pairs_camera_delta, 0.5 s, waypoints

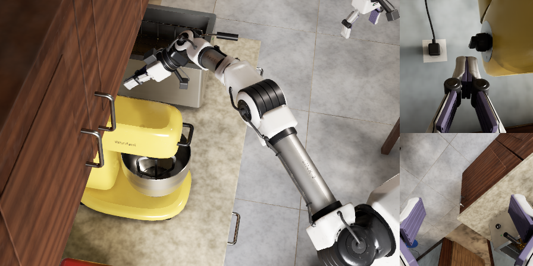R 445 -292 1867, -5 62 78, -82 43 -39, 96. L -194 -139 1850, -79 41 46, -6 70 -72, 0. Camera 1708, 5 -62 -78

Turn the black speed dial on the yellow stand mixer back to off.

R: position x=+0 y=+0 z=+0 | L: position x=-6 y=+4 z=+3 rotation rx=+0.9 ry=-1.5 rz=+0.5
